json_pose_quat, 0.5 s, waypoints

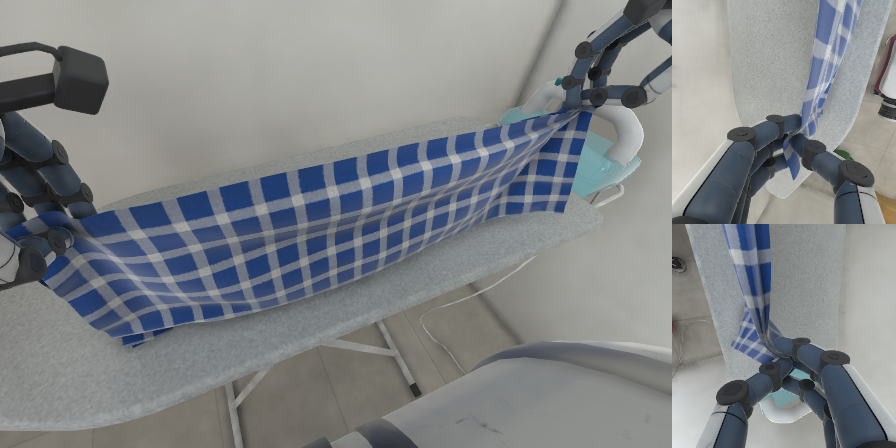R 433 -449 1089, 42 0 -91, 91 0 42, 0, tips 0 -1 144, 23 -1 144, 0 17 148, -23 3 143. L 446 109 1089, 43 0 -90, -90 0 -43, 0, tips 0 16 143, 23 9 142, 0 -1 147, -23 4 142. Camera 214 -30 1263, 61 -26 -75, -38 -92 0
{"right": {"position": [0.433, -0.449, 1.089], "rotation": [0.151, 0.692, 0.689, 0.153], "gripper": 0.000, "thumb": [0.000, -0.001, 0.144], "index": [0.023, -0.001, 0.144], "middle": [0.000, 0.017, 0.148], "ring": [-0.023, 0.003, 0.143]}, "left": {"position": [0.446, 0.109, 1.089], "rotation": [0.157, -0.690, 0.690, -0.154], "gripper": 0.000, "thumb": [0.000, 0.016, 0.143], "index": [0.023, 0.009, 0.142], "middle": [0.000, -0.001, 0.147], "ring": [-0.023, 0.004, 0.142]}}

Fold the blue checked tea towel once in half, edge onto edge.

{"right": {"position": [0.497, -0.450, 1.029], "rotation": [0.102, 0.701, 0.698, 0.105], "thumb": [0.000, 0.015, 0.135], "index": [0.023, -0.005, 0.142], "middle": [0.000, 0.003, 0.143], "ring": [-0.023, 0.002, 0.143]}, "left": {"position": [0.513, 0.110, 1.030], "rotation": [0.110, -0.699, 0.698, -0.106], "thumb": [0.000, 0.006, 0.139], "middle": [0.000, 0.009, 0.142], "ring": [-0.023, 0.004, 0.143]}}
